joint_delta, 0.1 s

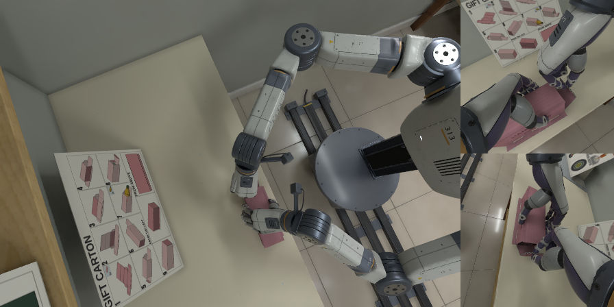R joints 83 37 -80 81 92 -70 -22, 614 -144 71, -8 -18 -98, 44 88 -19, 0, tips 16 43 123, 18 55 125, 7 45 63, -10 43 56, -22 42 51. L joints 54 9 -48 90 33 -79 52, 614 -63 64, -5 -34 -94, -99 15 0, 64, tips 15 -9 125, 21 -91 128, 4 -85 126, -12 -85 122, -28 -86 109. Torso joints 591. Camera 692 -109 989, -6 -15 -99, -92 40 0

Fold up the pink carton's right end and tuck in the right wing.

Rt499497500i499502500m500499501r499500500l500500500 L499500499499498501501484t501486499m501513498r500500500
